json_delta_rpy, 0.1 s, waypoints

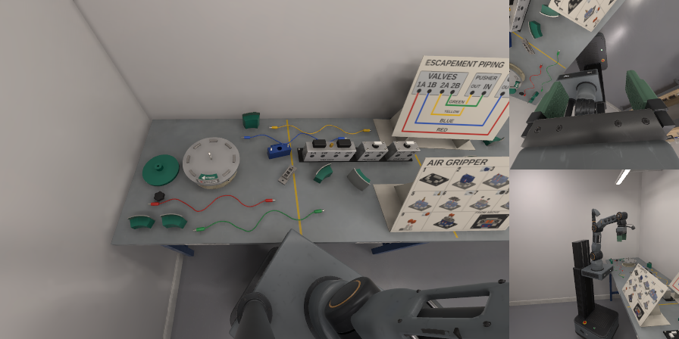R 411 -124 500, 0 0 -100, 0 -100 0, 94. Base. Head 35 60. Camera -6 205 734, 41 29 -87, 57 -82 0

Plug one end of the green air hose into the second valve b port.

{"arm": {"position": {"x": 1.8, "y": 6.2, "z": -7.1}}, "base": {"forward": -0.1, "left": 0.0, "turn_left": 0.0}, "head": {"pan": -0.4, "tilt": -0.2}}
